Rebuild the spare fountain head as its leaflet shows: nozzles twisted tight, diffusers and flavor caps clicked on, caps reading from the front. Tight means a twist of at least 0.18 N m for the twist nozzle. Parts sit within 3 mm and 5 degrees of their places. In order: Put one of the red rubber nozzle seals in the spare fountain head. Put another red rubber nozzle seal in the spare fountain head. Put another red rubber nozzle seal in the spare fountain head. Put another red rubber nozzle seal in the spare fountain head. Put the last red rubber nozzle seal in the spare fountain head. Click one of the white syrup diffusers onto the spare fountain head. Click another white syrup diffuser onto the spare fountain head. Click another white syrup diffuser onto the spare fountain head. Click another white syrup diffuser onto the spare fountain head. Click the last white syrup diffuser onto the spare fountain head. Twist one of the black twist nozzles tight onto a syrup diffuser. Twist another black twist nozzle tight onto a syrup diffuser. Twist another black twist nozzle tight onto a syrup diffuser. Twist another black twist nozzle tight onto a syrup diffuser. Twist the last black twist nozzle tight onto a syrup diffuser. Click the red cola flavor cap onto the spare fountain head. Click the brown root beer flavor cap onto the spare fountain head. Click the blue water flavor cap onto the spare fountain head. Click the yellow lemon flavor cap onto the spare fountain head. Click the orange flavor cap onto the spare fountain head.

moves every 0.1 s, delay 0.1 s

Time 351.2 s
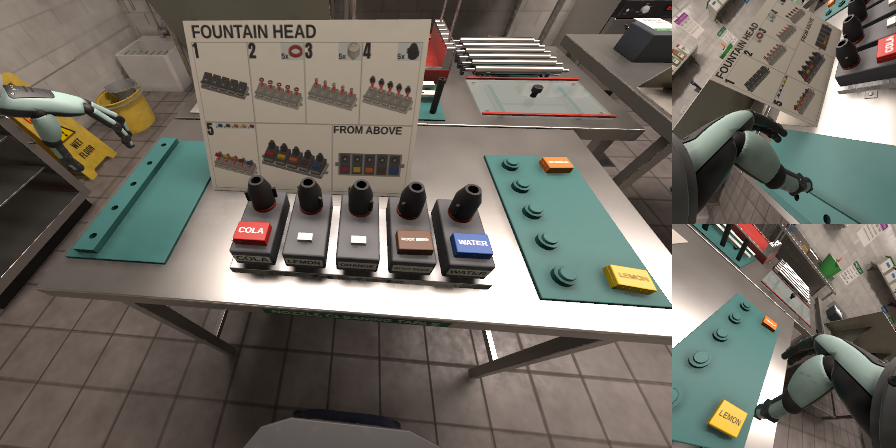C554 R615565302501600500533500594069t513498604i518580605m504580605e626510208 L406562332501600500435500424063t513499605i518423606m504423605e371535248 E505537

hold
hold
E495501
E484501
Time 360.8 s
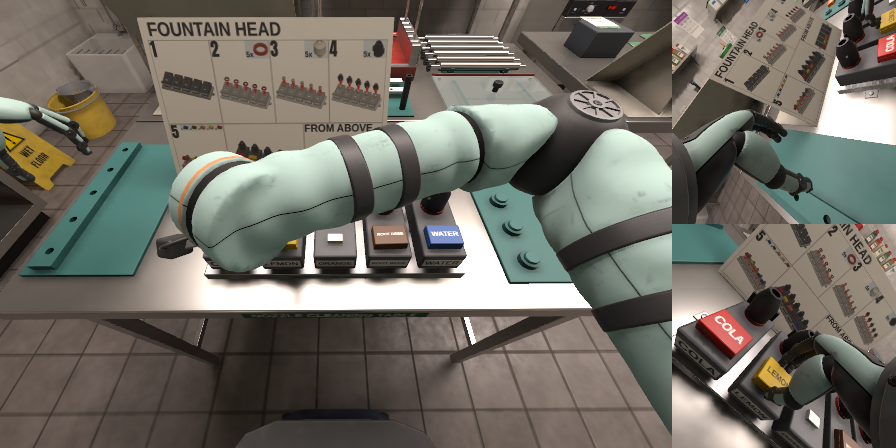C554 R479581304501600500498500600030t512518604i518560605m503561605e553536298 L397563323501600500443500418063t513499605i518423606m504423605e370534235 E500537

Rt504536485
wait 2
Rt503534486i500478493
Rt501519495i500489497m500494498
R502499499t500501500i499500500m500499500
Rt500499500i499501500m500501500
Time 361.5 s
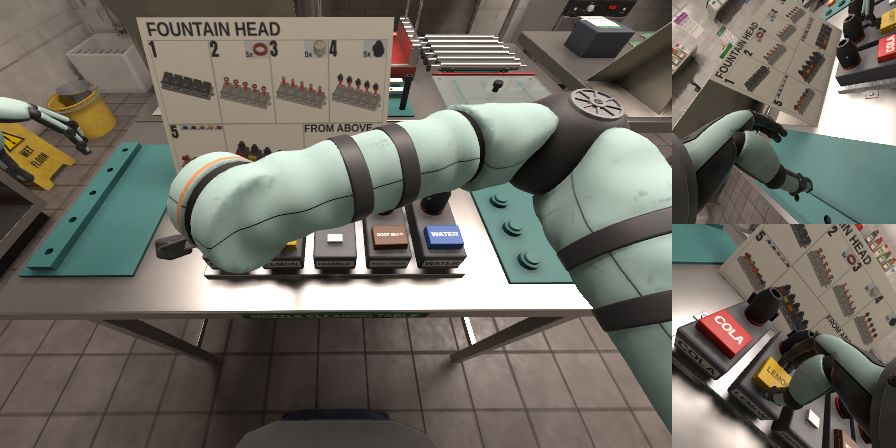C554 R479581304500600500498500600031t513517604i517561605m503561605e553536298 L397562323501600500443500418063t513499605i518423606m504423605e370534235 E500537

Rt500499500i500501500m500502500
R501493499t500499500i500502500m500502500
R501482499t500498500i500502500m500503500e501494500
R507470501t500494499i500506500m500505500e506486499
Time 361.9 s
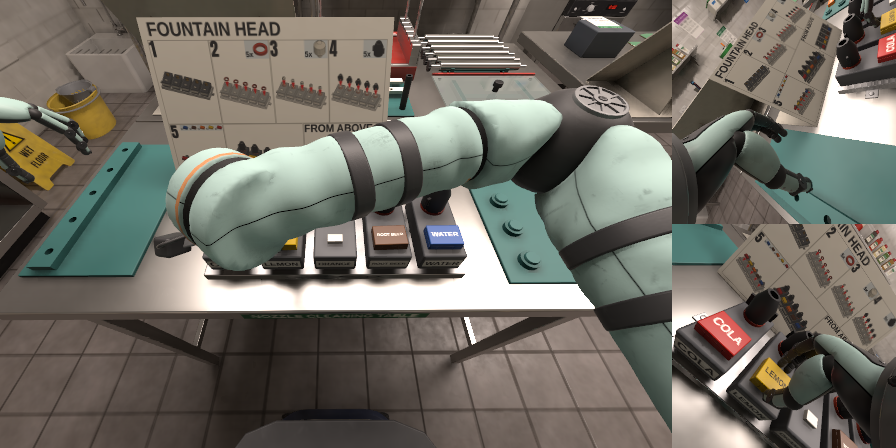C554 R480578304500600500498500600036t513515605i517563605m503564605e553534298 L397562323500600500443500418063t513499605i518423606m504423605e370534235 E500537

R516462504t500496500i500504500m500503500e517479498
R529463508t500498500i501501500m500501500e528481497
R541474511m500499500e541494498
R549486514500499500500t500501500e548506497
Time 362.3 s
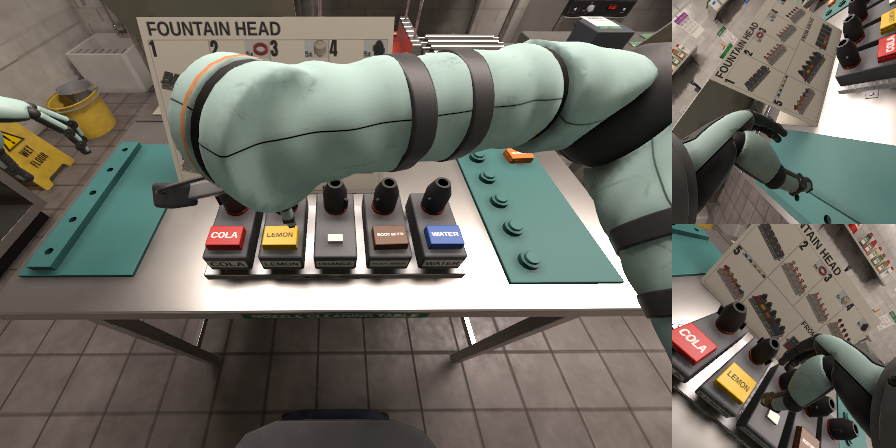C554 R491564308500600500498500600042t512512604i518566605m503567605e566527297 L397562323501600500443500418063t513499605i518423606m504423605e370534235 E500537

R551494516t500501500e551515495
R552497516e549518491
R552498515e548519487
R552499514500499499500e545521484
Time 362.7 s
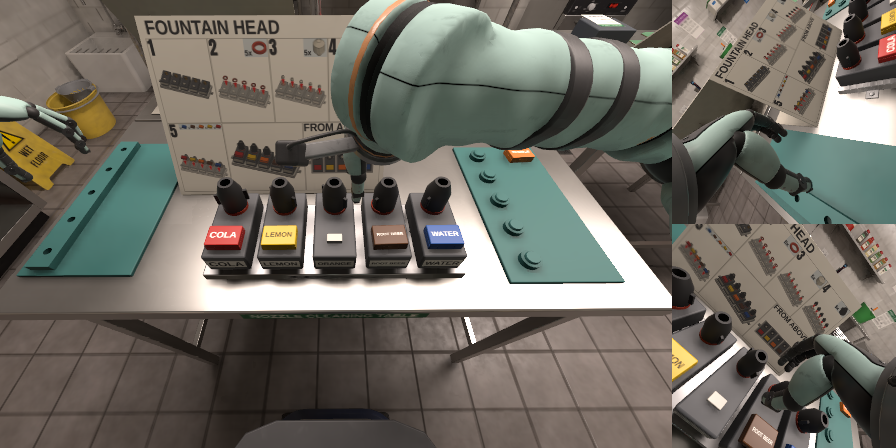C554 R513562315500600500497500600041t513512604i518566605m503566605e588533292 L397562323501600500443500418063t513499605i518423606m504423605e369534235 E500537

R552500515
R552500516
R552499516
R552499515e534518474
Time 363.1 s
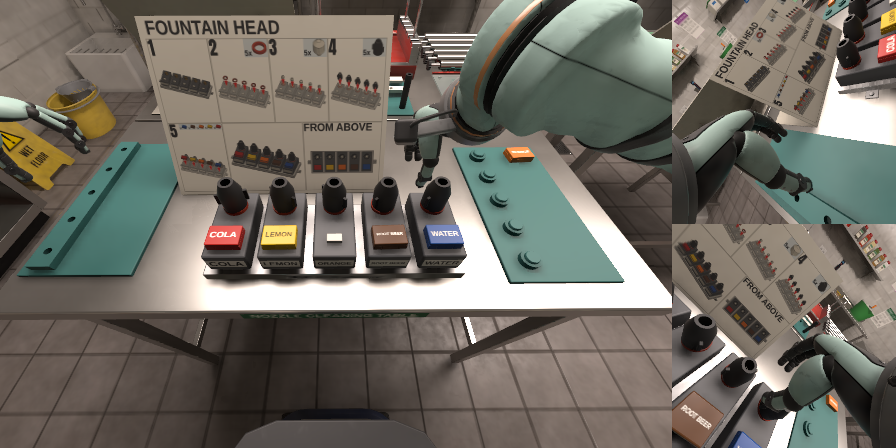C554 R536562322500600500496500600041t513512604i518566605m503566605e607540282 L397562323501600500443500418063t513499605i518423606m504423605e369534235 E500537

R551499515500499499500e530518474
R551499516e525515475
R550499518
R549499521
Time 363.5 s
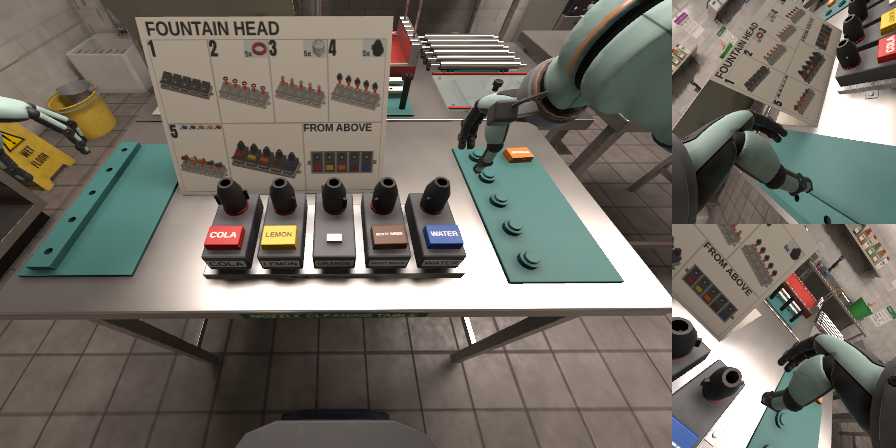C554 R558562330500600500495500600041t513512604i518566605m503566605e619547271 L397562323501600500443500418063t513499605i518423606m504423605e369534235 E500537

R548499523501499500500
R546499524
R545499526
R544499529500500499500e496511505
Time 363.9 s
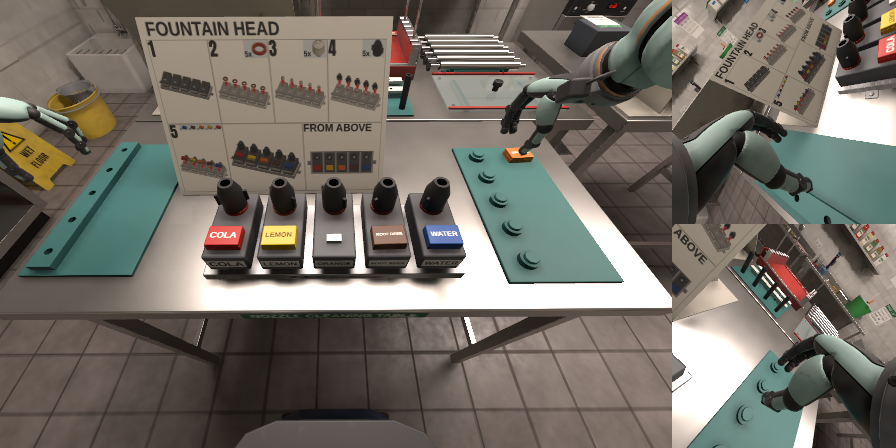C554 R579562342499600500494500600041t513512604i518566605m503566605e623550265 L397562323501600500443500418063t513499605i518423606m504423605e369534235 E500537

R542499532
R539500535
R536500537501499499500
R532508536
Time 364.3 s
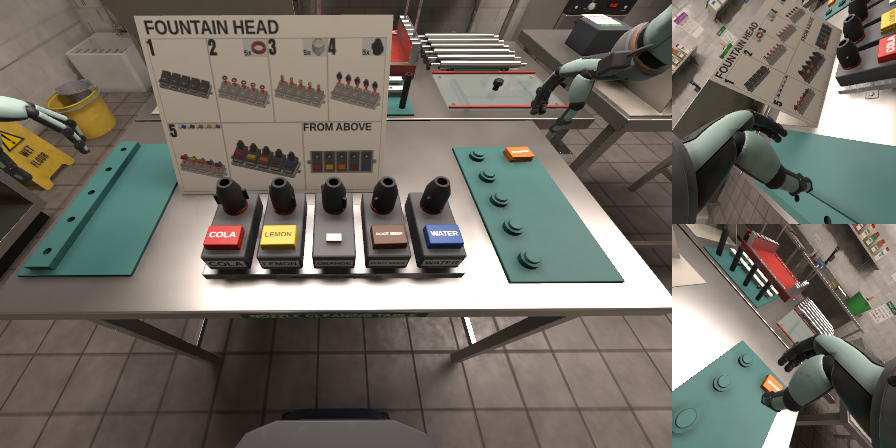C554 R597563357500600499493501600041t513512604i518566605m503566605e618552271 L397562323500600500443500418063t513499605i518423606m504423605e369534235 E500537

R528521533
R521531525
R513536515
R506533508
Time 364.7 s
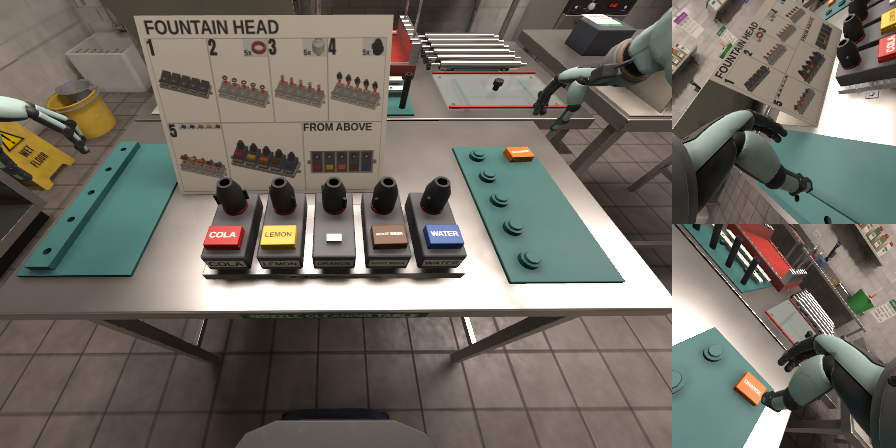C554 R607575368500600499492501600041t513512604i518566605m503566605e612557276 L397562323500600500443500418063t513499605i518423606m504423605e369534235 E500537

R501524503
R499515500
R499508499
R499504499
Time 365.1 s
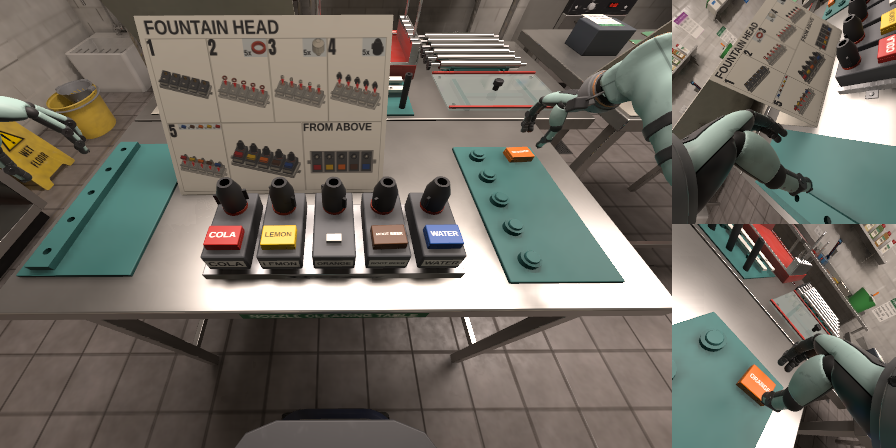C554 R607584370500600500493500600041t513512604i518566605m503566605e612561276 L397562323500600500443500418063t513499605i518423606m504423605e369534235 E500537

R500502499
R500500498
hold
hold
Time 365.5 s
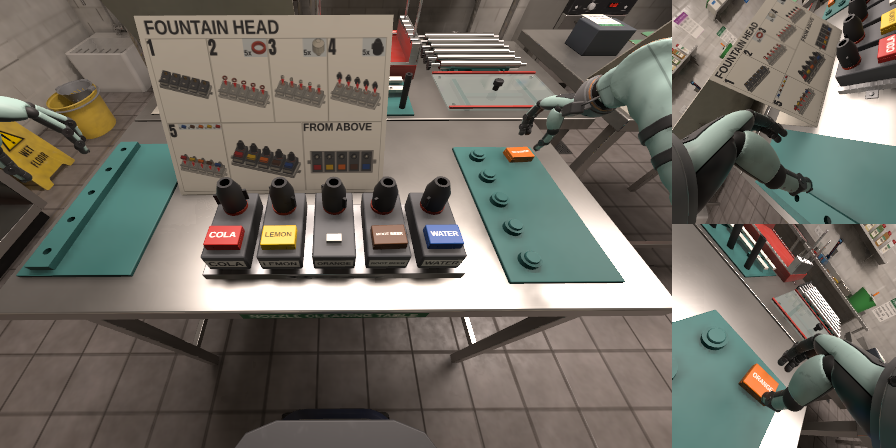C554 R607585369501600500493500600041t513512604i518566605m503566605e612561276 L397562323500600500443500418063t513499605i518423606m504423605e369534235 E500537

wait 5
R499507499t500496500i500504500m500504500
R499515500500499500500
R499517500
R499515499
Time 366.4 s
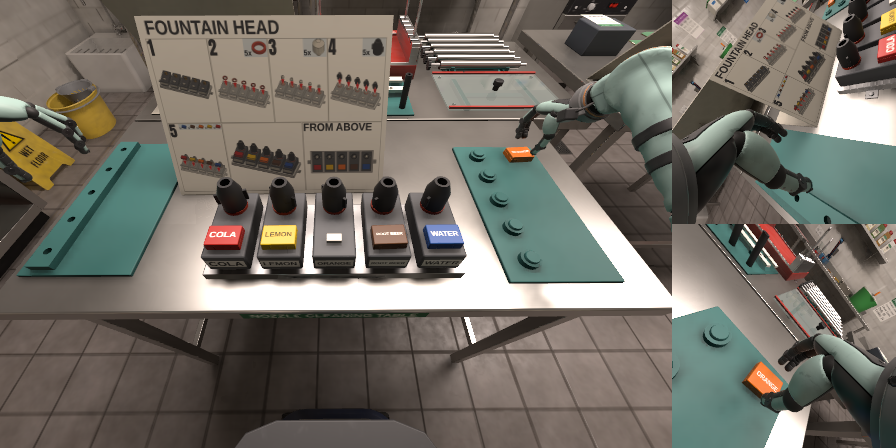C554 R607589370501600500492500600047t512510604i518569605m503569605e611564275 L397562323500600500443500418063t513499605i518423606m504423605e369534235 E500537

R500510498
R500505498
hold
R500499499
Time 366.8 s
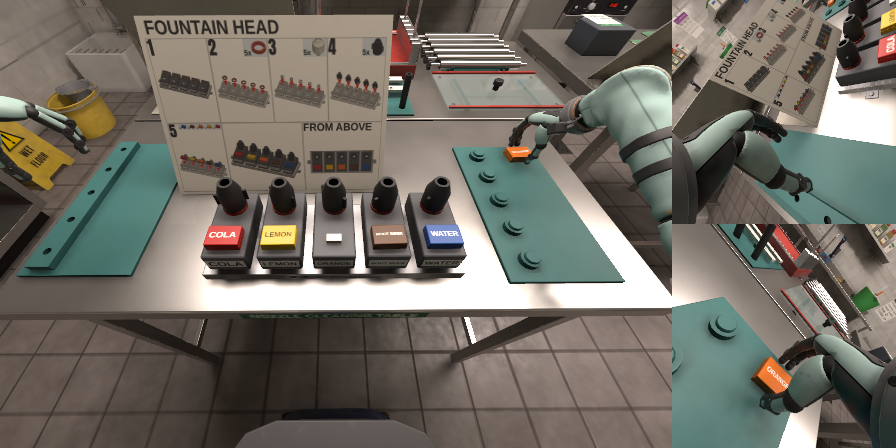C554 R606594370501600500492500600048t512509604i518569605m503570605e611565275 L397562323500600500443500418063t513499605i518423606m504423605e369534235 E500537

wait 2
R500499499t500504500i500497500m500497500
Rt500509500i500492500m500492500
Rt500513500i500488500m500488500
Rt500502500i500497500m500497500
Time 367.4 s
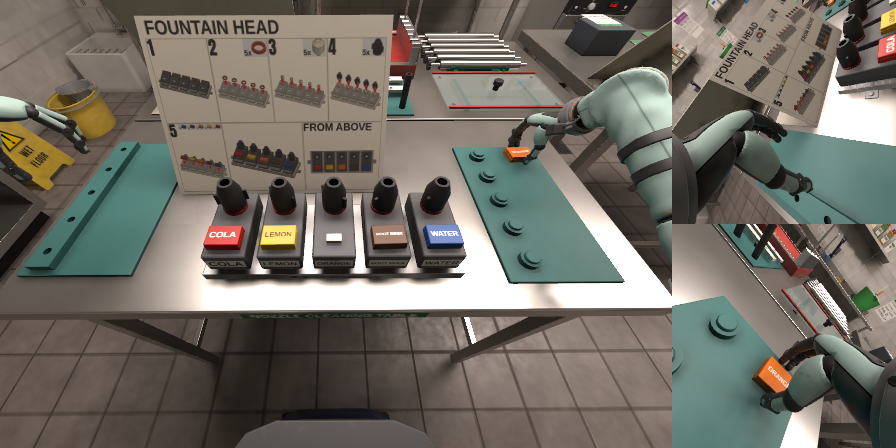C554 R606594370501600500492500600039t512513604i518565605m503565605e611565275 L397562323500600500443500418063t513499605i518423606m504423605e369534235 E500537

Rt501511498i499494499m500497499
R501499498t503526492i499485496m500494498
Rt505539483i499475491m501488496
R500496499t504538483i499474491m501487496
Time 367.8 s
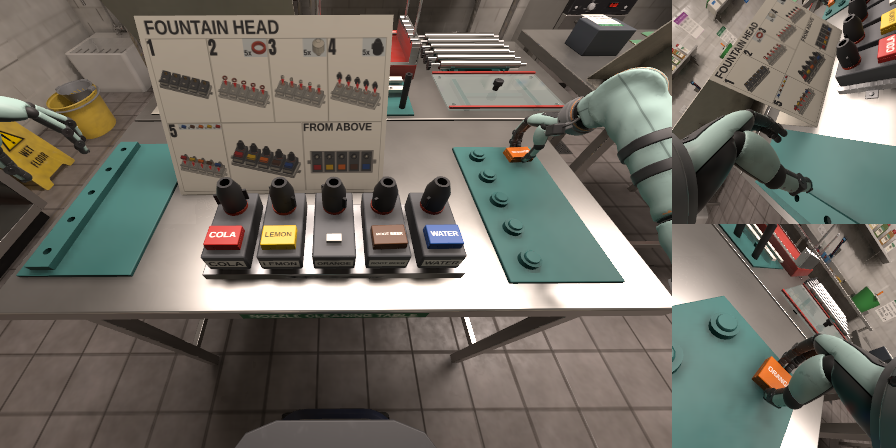C554 R607594370501600500492500600031t513519604i518562605m503562605e611566275 L397562323500600500443500418063t513499605i518423606m504423605e369534235 E500537

R500486499t504538482i499472489m501484495
R499474498i500471489
R497460496
R493450494
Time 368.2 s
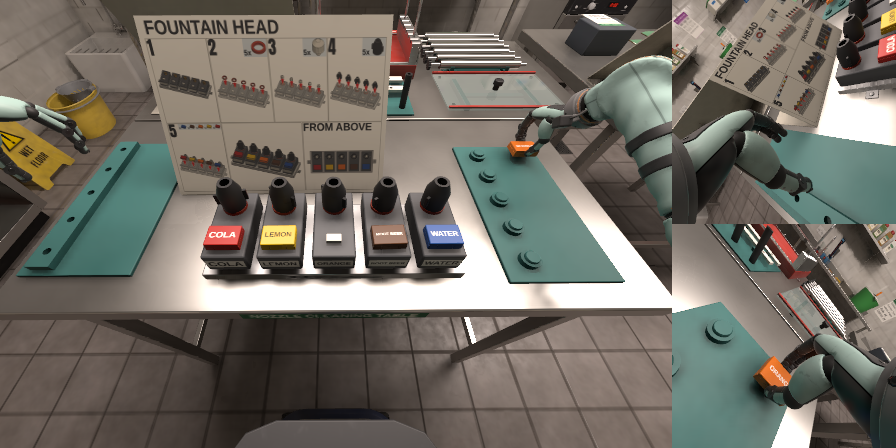C554 R606587369501600500492500600029t514519604i512561605m503561605e612561276 L397562323500600500443500418063t513499605i518423606m504423605e369534235 E500537

R485448490500501500500
R476454484t501538482i504473490m501487496
R467465478500501500500t500537483m501488496
R460477474500501501500
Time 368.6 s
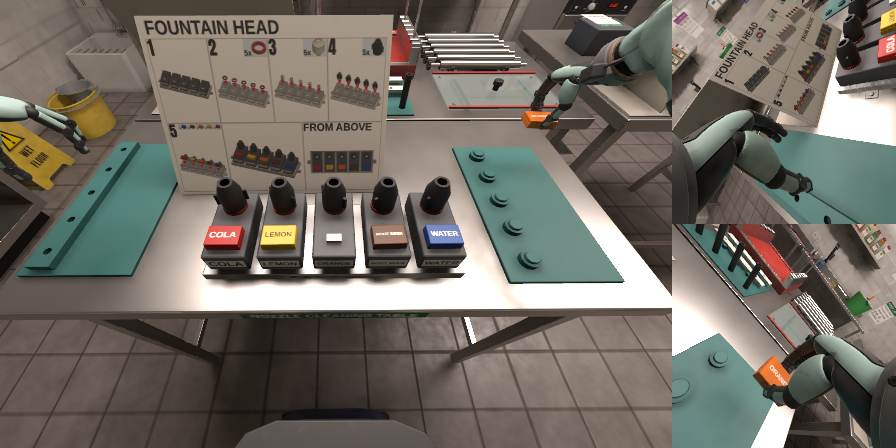C554 R598566364501600501493499600029t515519604i512561605m503560605e614554275 L397562323500600500443500418063t513499605i518423606m504423605e369534235 E500537

R456488471t500536484
R454496470
R453499470499501501500
R452499470
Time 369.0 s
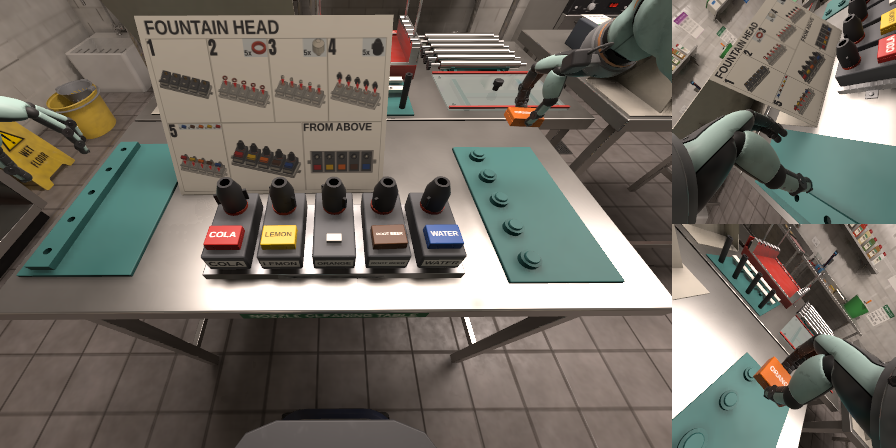C554 R579562352501600501494499600029t513519604i512561605m503561605e616552273 L397562323500600500443500418063t513499605i518423606m504423605e369534235 E500537

R452499470t500536484m501488496
R453499470499500501500
R453499470499501501500
R453499470e484493516
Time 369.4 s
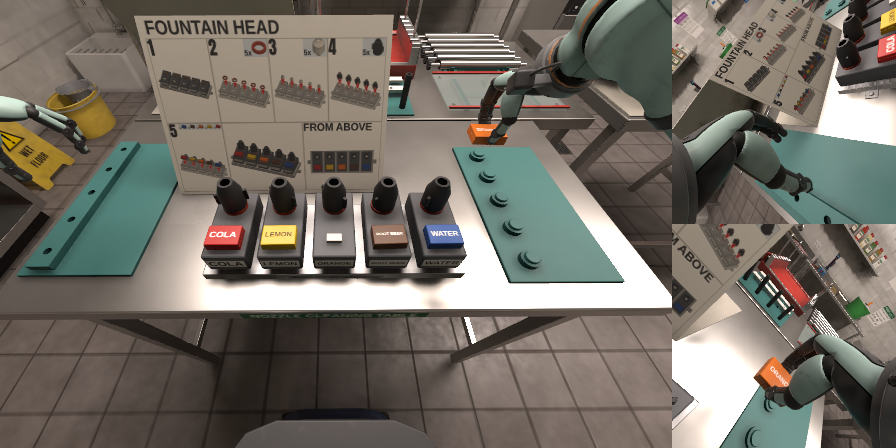C554 R558562339501600501496499600029t511519604i512561605m503561605e614548276 L397562323500600500443500418063t513499605i518423606m504423605e369534235 E500537

R452499470e480492518
R452499470499500501500e477487519
R453498469e474484520
R453499469500501500500e470482521
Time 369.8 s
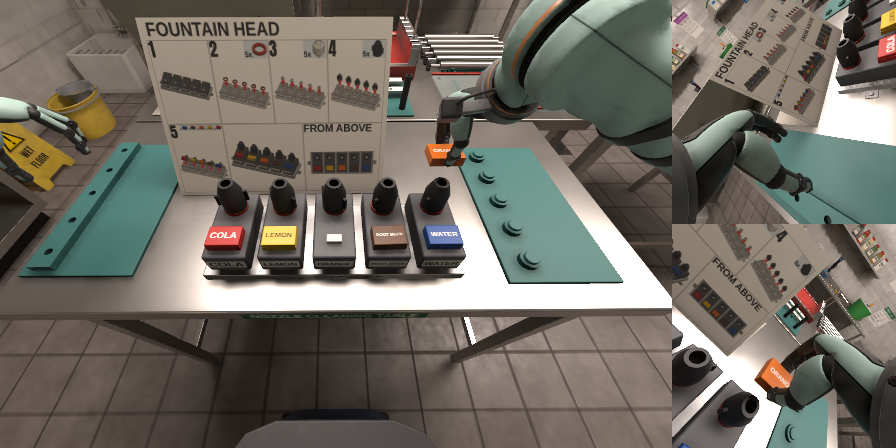C554 R537563327501600500497500600030t509519604i513561605m503561605e604542284 L397562323500600500443500418063t513499605i518423606m504423605e369534235 E500537

R453499470e467478520
R453499470e462479519
R455502470499501501500e459482517
R456507471e458486515
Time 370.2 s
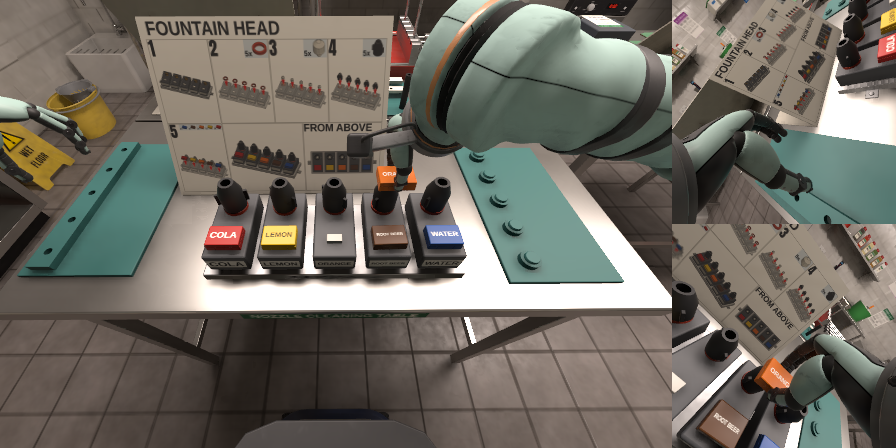C554 R516563314501600501498499600030t509519604i513561605m503562605e588532292 L397562323500600500443500418063t513499605i518423606m504423605e369534235 E500537

R463517476
R472525481
R484524488
R494518494
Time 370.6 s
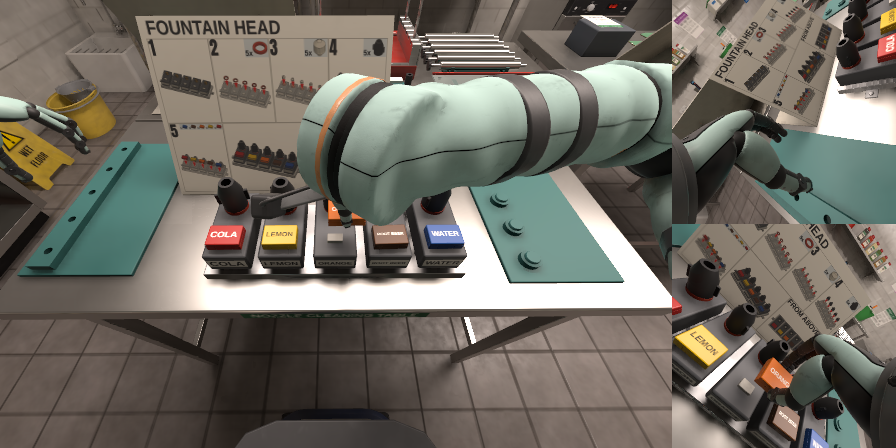C554 R502572304501600500499500600030t508519604i513561605m503562605e574532296 L397562323500600500443500418063t513499605i518423606m504423605e370534235 E500537

R500511498
R501506499
R501503499
R501501499
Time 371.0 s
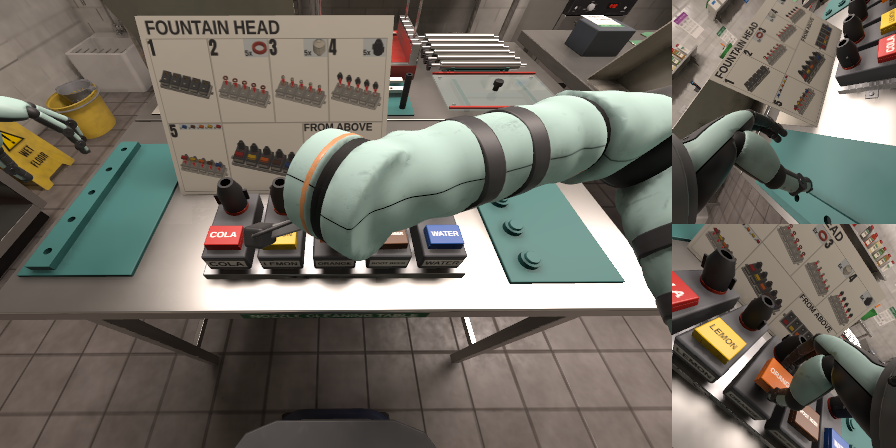C554 R500577304501600500499500600030t508519604i513561605m503562605e573534297 L397562323500600500443500418063t513499605i518423606m504423605e369534235 E500537

R501500499
hold
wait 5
Rt506536484m500486495
hold
